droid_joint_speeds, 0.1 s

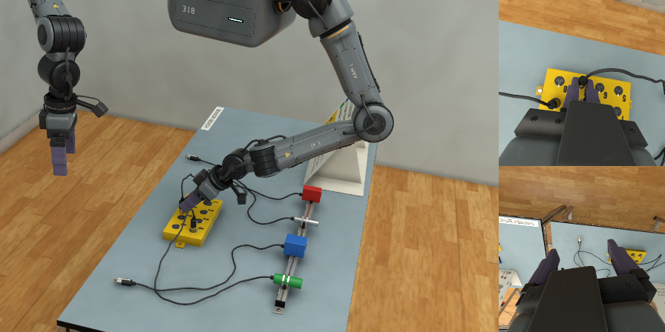R joints 98 23 -113 87 -70 8 -144, 531 -133 325, 0 1 -100, -88 -47 -1, 94. L joints 0 39 -65 106 -19 -25 13, 204 6 75, 12 -65 -75, -98 -19 0, 15. Torso joints 675. Base. Camera 1582 741 1069, -81 -33 -48, -42 91 8

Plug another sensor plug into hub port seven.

[0.00, 0.00, 0.00, 0.00, 0.00, 0.00, 0.00, 0.00, -0.02, -0.03, -0.02, -0.06, 0.05, 0.03, -0.05, 1.00, 0.000, 0.000, 0.000, 0.00]
